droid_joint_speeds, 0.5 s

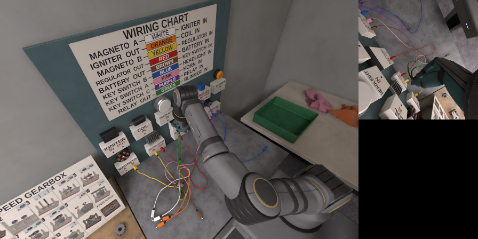R joints -75 67 -103 89 -105 -88 -32, 539 154 313, 79 17 -59, -57 -16 -81, 0, tips 13 35 105, 14 42 105, 5 38 53. Torso joints 595. Base. Camera 125 401 800, 60 -40 -69, -62 -78 -8

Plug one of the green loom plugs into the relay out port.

[0.00, 0.00, 0.00, 0.00, 0.00, 0.00, 0.00, 1.00, 0.000, 0.000, 0.000, 0.000, 0.000, 0.000, 0.000, 0.000, 0.000, 0.000, 0.000, 0.000, 0.000]
